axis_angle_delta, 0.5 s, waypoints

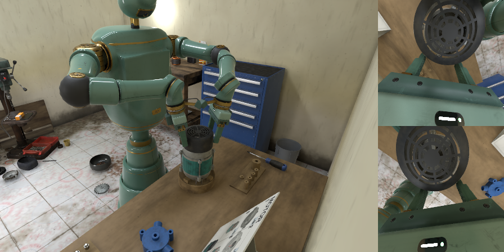R 424 -127 230, 12 14 -98, 77 -64 0, 71. L 503 -32 232, -12 -14 -98, -78 63 1, 71. Base. Camera 899 -696 676, -54 70 -47, 78 62 1

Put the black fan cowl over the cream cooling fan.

right position: 0.2 0.3 -1.5; rotation: 0.82 -0.53 0.24 1.2; gripper: 7.0
left position: -0.5 -0.6 -1.6; rotation: -0.85 0.39 -0.36 1.3; gripper: 7.0
base: 0.0 0.0 0.0
